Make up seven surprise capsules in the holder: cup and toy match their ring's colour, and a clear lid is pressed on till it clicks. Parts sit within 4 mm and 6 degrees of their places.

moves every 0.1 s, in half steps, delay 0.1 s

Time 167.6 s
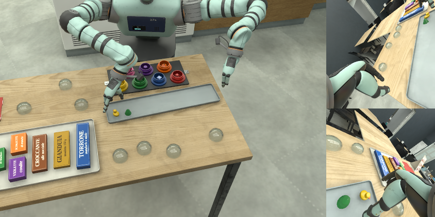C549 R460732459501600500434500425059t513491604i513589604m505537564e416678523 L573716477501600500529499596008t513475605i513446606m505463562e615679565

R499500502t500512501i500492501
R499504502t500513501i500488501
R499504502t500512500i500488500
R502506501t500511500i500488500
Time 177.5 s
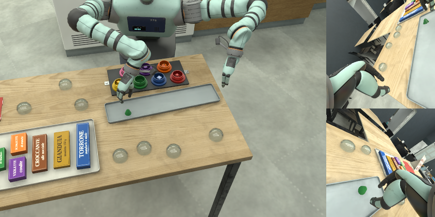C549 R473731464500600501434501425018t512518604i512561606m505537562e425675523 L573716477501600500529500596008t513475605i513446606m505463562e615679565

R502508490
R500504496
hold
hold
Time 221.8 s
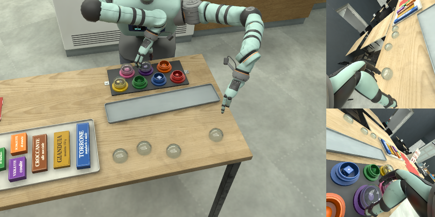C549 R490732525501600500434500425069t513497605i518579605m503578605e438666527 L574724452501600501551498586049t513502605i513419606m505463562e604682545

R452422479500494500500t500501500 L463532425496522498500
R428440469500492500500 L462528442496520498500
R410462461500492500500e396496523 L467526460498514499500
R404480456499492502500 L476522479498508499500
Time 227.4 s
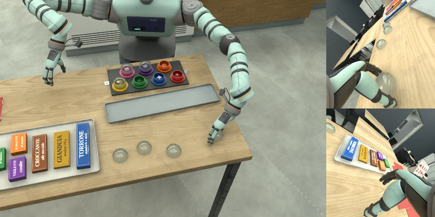C549 R403717480501600500455501410072t513497605i518581605m503581605e369676563 L565745433502600500567499574069t513500605i517417606m504419605e582701522

Lt500499500m500503500
Lt500492500i500504500m500509500
Lt500490500i500511500m500512500
Lt500491499i500512500m500512500
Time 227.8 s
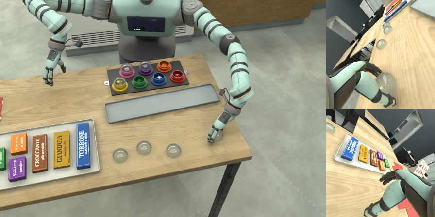C549 R403717480501600500455501410072t513497605i518581605m503581605e369676563 L565745433502600500567499574066t513499605i517418605m504423605e582701522

Lt500491500i500511500m500512500
Lt500501500i500504500m500501500
Lt500495500i500501500
Lt500489500i500502500m500500499
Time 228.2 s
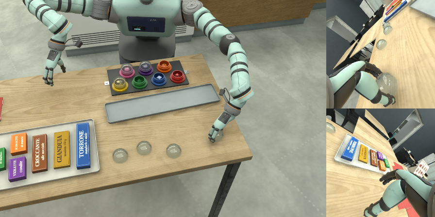C549 R403717480501600500455501410072t513497605i518581605m503581605e369676563 L565745433502600500567499574054t513497605i517429605m503430606e582701522

L500496504t500486500i500504500m500503499
L500488504t500488500i500506500m500504499
L499476506i500507500m500506499
L498458510498504499500
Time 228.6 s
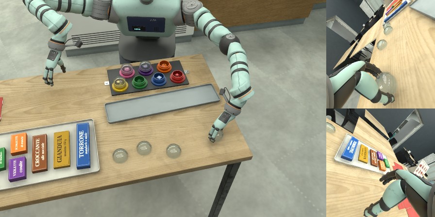C549 R403717480501600501455501410072t513497605i518581605m503581605e369676563 L565744433502600500567499574053t513493605i518428605m503429605e582701522

L494444519498510499500
L479444543500516500500
L463452569502520501500
L456468586502524501500e555476544
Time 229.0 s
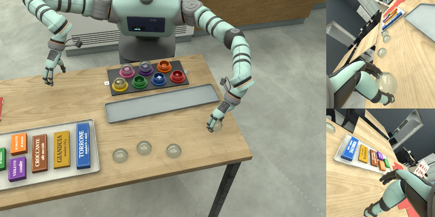C549 R403717480501600501455501410072t513497605i518581605m503581605e369676563 L563734437502600499572499569053t513494605i518428605m503429605e586696525

L454482596500526500500e554482545
L453492599501526503500e546490540
L451498599504526502500e534494532
L452498597504526502500e530494532
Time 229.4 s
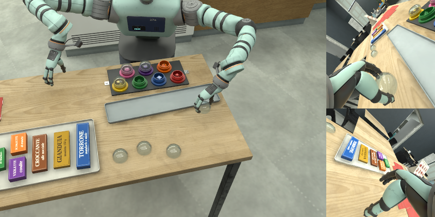C549 R403716480501600501455501410072t513497605i518581605m503581605e369676563 L551730459502600498585499553053t513494605i518428605m503429605e600691536

L451498599502526501500e525496528
L450498600502528501500e520498524
L451498599504528502500e516492522
L451500599504526502500
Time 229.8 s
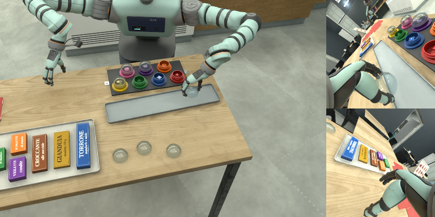C549 R403717480501600501455501410072t513497605i518581605m503581605e369676563 L540730480502600497594499535053t513494605i518428605m503429605e606689544

L451500599504526502500
L451500599504526502500
L451498599502526501500
L451496599502526501500
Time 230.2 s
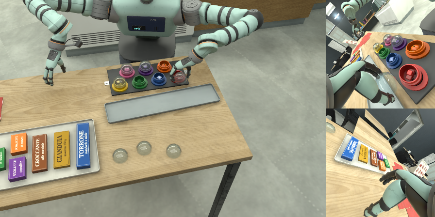C549 R403717480501600501455501410072t513497605i518581605m503581605e369676563 L531730498502600498598499519053t513494605i518428605m503429605e609687549

L449496598502526501500
L453498593502526501500
L458500586502524501500
L465504572504520502500e486494483
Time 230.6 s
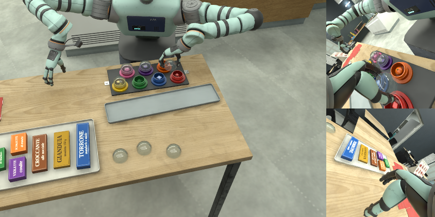C549 R403717480501600501455501410072t513497605i518581605m503581605e369676563 L520730519502600497600498500053t513494605i518428605m503429605e609686548

L472508555504514502500
L484512532502508501500
L494514513
L498506504499502502500
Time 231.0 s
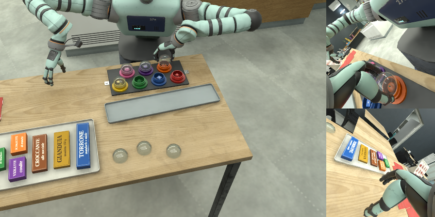C549 R403717480501600500455501410072t513497605i518581605m503581605e369676563 L513733531501600498599499489053t513494605i518428605m503429605e606686545

hold
L501498503
hold
Lt501489499i499507500m501505500
hold
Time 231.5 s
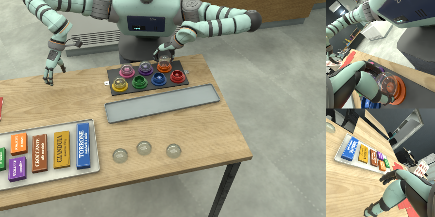C549 R403717480501600500455501410072t513497605i518581605m503581605e369676563 L513734531500600498599499488053t513494605i518428605m503429605e606686545

hold
hold
hold
L500498500
L501498498
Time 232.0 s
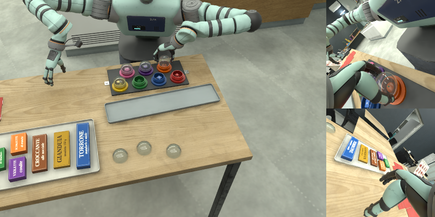C549 R403717480501600500455501410072t513497605i518581605m503581605e369676563 L513734531500600498599499488053t513494605i517428606m504429606e606686545

hold
hold
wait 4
L499500502
L500502500
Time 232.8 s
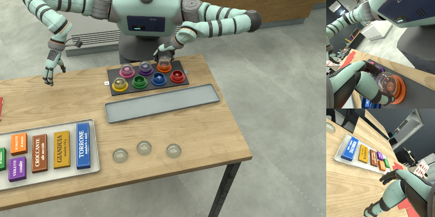C549 R403717480501600500455501410072t513497605i518581605m503581605e369676563 L513734530500600498599499488053t513494605i517428606m504429606e606686545

L500504500
L500506500
L499506502
L501506503
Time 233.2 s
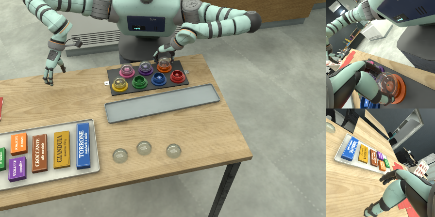C549 R403717480501600500455501410072t513497605i518581605m503581605e369676563 L513735530500600498599499488053t513494605i517428606m504429606e606687544

L501506503
L499506502
L499506502
L501506503
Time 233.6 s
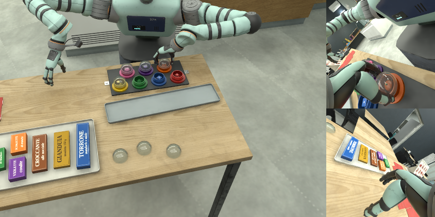C549 R403717480501600500455501410072t513497605i518581605m503581605e369676563 L513737530500600498599499488053t513494605i517428606m504429606e606688544

hold
hold
L502498501
hold
hold
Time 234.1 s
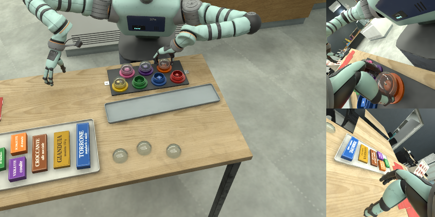C549 R403717480501600500455501410072t513497605i518581605m503581605e369676563 L513738530500600498599499488052t513494604i517428606m504430606e606688544

hold
L501498503
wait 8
L499500502t500493500i500503500m500502500
L500502500t500499500i500501500m500501500
L500502500503500499500t500501500i500499500m500499500
Lt500501500i500498500m500498500
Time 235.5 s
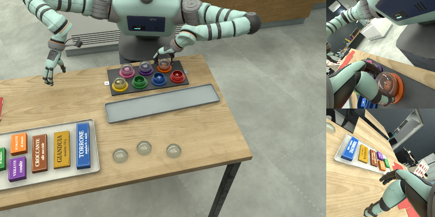C549 R403716480501600500455501410072t513497605i518581605m503581605e369676563 L513738530500600498599499488053t513495604i517428605m504429606e606688544

L501492503500500500500t500502500i500498500m500497500
L501478503t500502500i500497500m500497500
L501460503500494500500t500507500i500492500m500491500
L504446502500488500500i500493500
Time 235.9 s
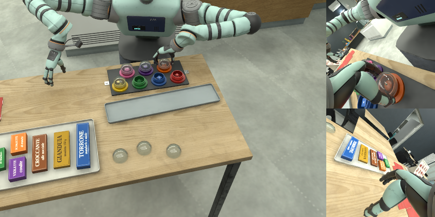C549 R403717480501600501455501410072t513497605i518581605m503581605e369676563 L513736530501600499599499488058t513497604i517425606m504426606e606688544

L512438492500480500500
L521434481500470500500
L535442469500464500500
L546454459500464500500
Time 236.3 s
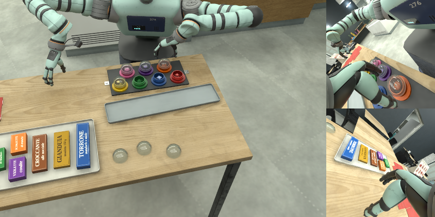C549 R403717480501600500455501410072t513497605i518581605m503581605e369676563 L516724528501600499600499504072t513503604i517419606m504419606e608682549

L554468451498464499500
L559480449498464499500
L560490447500464500500
L561496446500464500500
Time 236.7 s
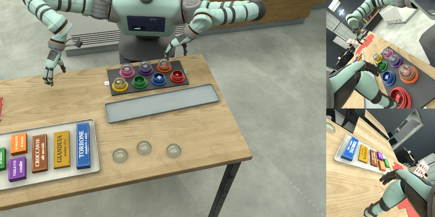C549 R403717480501600500455501410072t513497605i518581605m503581605e369676563 L526717519501600499596499528072t513503604i517419606m504419606e613681559

L562498446498464499500
L562500448499462497500
L560500447499462497500
L560498447498464499500
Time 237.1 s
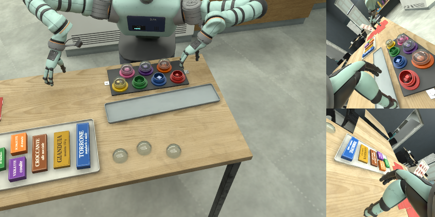C549 R403716480501600500455501410072t513497605i518581605m503581605e369676563 L541716506501600500582499557072t513503604i517419606m504419606e616682565

L561498446498464499500
L559498445499464497500
L558498447499464497500
R499498502 L560498447498462499500
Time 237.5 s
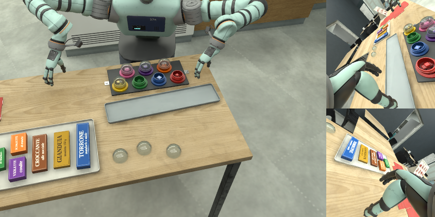C549 R403716480501600500455501410072t513497605i518581605m503581605e369676563 L555716494501600501564499577072t513503604i517419606m504419606e617683566

L556498450498464499500
L550498456499470497500
L538498467499476497500e493496486
L528498475498482499500
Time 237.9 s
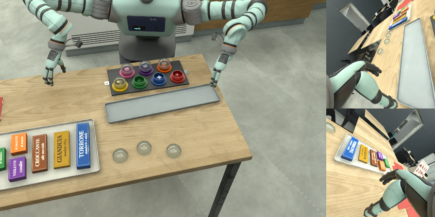C549 R403717480501600500455501410072t513497605i518581605m503581605e369676563 L568716483501600501541498591072t513503604i517419606m504419606e616683565

L522498479498486499500
L517498486498488499500
L509498493
L503498499
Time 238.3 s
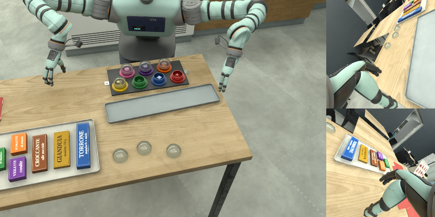C549 R403717480501600500455501410072t513497605i518581605m503581605e369676563 L573716478501600501530499595072t513503604i517419606m504419606e615683563

hold
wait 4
L498496504
hold
L499496502
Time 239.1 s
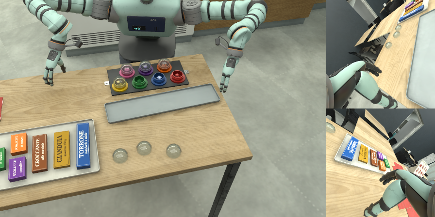C549 R403717480501600500455501410072t513497605i518581605m503581605e369676563 L573716477502600500529499596072t513503604i517419606m504419606e615683563

hold
B500500501
B502496508
B505490520
B508483535
B510477548
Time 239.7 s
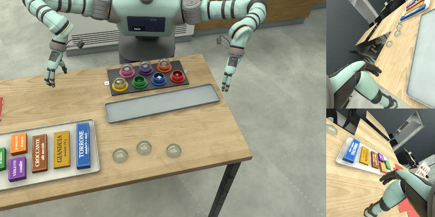C549 R405716478501600500457501410072t513497605i518581605m503581605e369676558 L575716479501600500528499596072t513503604i517419606m504419606e615683566

B513472558
B515468564
B517466569
B517466571
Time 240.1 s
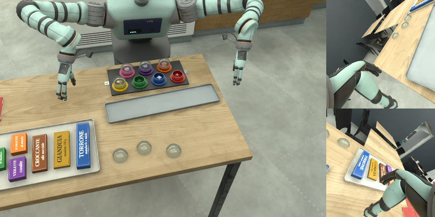C549 R421716459501600501474501403072t513497605i518581605m503581605e370676533 L588716490501600500510499600072t513503604i517419606m504419606e612683582

B516467568
B515470563
B513474554
B510479543
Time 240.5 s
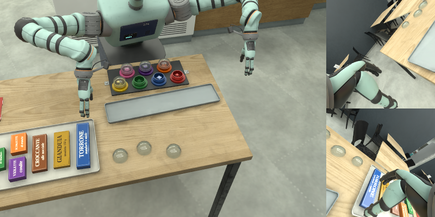C549 R443717440501600501495501400072t513497605i518581605m503581605e379676502 L600716505501600501489499599072t513503604i517419606m504419606e605683601

B506485530
B503493515
hold
hold
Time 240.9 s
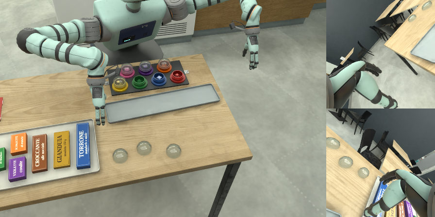C549 R454717433501600501505501400072t513497605i518581605m503581605e384676489 L604716513501600501479499598072t513503604i517419606m504419606e600683609

hold
hold
hold
hold
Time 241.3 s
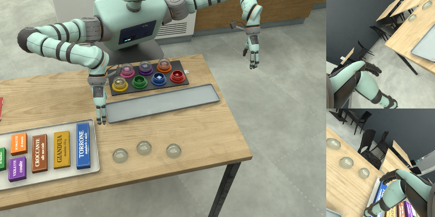C549 R455717433500600501505501400072t513497605i518581605m503581605e384676489 L605716514501600501479499598072t513503604i517419606m504419606e600683609

hold
R502500494500502500500
R508506486500506500500
R515516476498510499500
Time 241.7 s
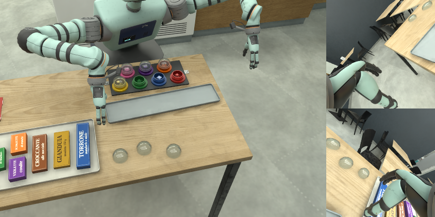C549 R455717433501600501504501400072t513497605i518581605m503581605e385676489 L605716514501600501479499598072t513503604i517419606m504419606e600683609

R520524463498514499500
R528530447500520500500
R534536436500524500500
R537540435498524499500
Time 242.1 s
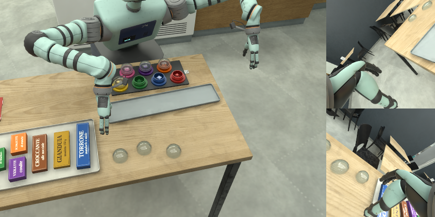C549 R460722424501600501493501400072t513497605i518581605m503581605e394676483 L605716514501600501479499598072t513503604i517419606m504419606e600683609

R535540439498524499500
R528534451498520499500
R520528465496516498500
R511520481496510500500
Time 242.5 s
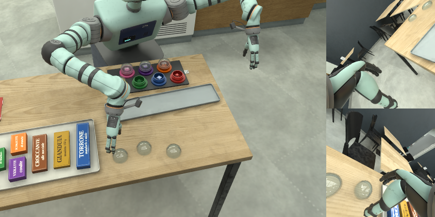C549 R467731412501600502477502403072t513497605i518581605m503581605e410680476 L605716513501600501479499598072t513503604i517419606m504419606e600683609

R504512491497506501500
R501504498
hold
R499498502
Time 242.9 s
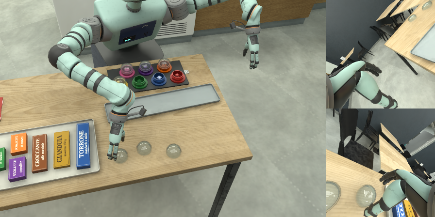C549 R469735407501600501470501405072t513497605i518581605m503581605e414682474 L605716514501600501479499598072t513503604i517419606m504419606e600683609

hold
hold
R502504501
R504512500
R503524499
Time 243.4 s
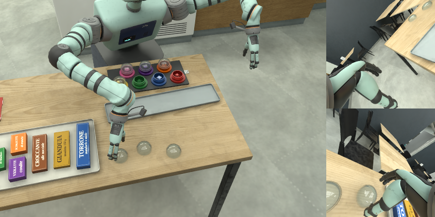C549 R470736407501600500470500405072t513497605i518581605m503581605e415683474 L605716514501600501479499598072t513503604i517419606m504419606e600683609

R500532500
R497528501
R497522503
R498514504
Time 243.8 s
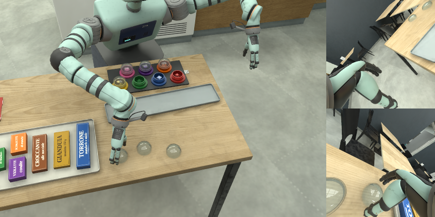C549 R470743407501600500470501405072t513497605i518581605m503581605e416686473 L605716513501600501479499598072t513503604i517419606m504419606e600683609

R499508502
hold
hold
hold
